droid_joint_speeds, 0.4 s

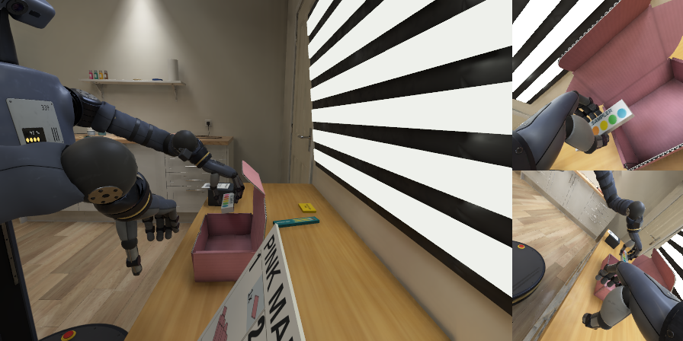R joints 54 61 -57 100 115 -71 -65, 463 -215 141, -1 16 -99, -6 99 16, 69, tips 15 5 124, 21 88 125, 4 88 125, -12 89 121, -28 91 109. L joints 59 35 -69 110 24 -84 70, 575 111 121, 14 1 -99, -99 -5 -14, 34, tips 15 -22 125, 21 -70 125, 4 -70 126, -12 -70 122, -27 -66 109. Torso joints 656. Base. Camera 653 -605 376, 1 98 -22, 100 -1 2

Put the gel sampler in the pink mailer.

[0.04, 0.01, -0.05, 0.00, 0.02, 0.02, -0.01, 0.28, 0.000, 0.000, 0.000, 0.000, 0.000, 0.000, 0.000, 0.000, 0.000, 0.000, 0.000, 0.000, 0.000, 0.000, 0.000, 0.04, -0.46, -0.05, -0.25, -0.08, -0.20, 0.08, 0.81, 0.000, 0.000, 0.000, 0.000, 0.000, 0.000, 0.000, 0.000, 0.000, 0.000, 0.000, 0.000, 0.000, 0.000, 0.000, 0.000, 0.000, 0.000, 0.000]
